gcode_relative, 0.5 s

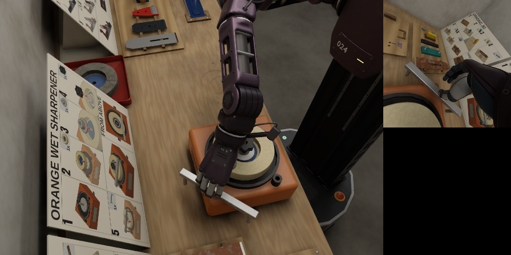R 604 97 990, 0 0 -100, 86 51 0, 23, tips 13 22 104, 18 57 105, 3 60 105, -10 61 102, -23 63 92. Base. Camera 841 322 1676, -32 -47 -82, -84 54 2

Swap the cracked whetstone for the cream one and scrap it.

G91 G1 X0.2 Y-0.2 Z-16.8 A0.0 B0.0 C-1.3 S28.3
M100 (thumb) 0.1 -1.2 -0.2
M100 (index) 0.0 0.9 -0.1
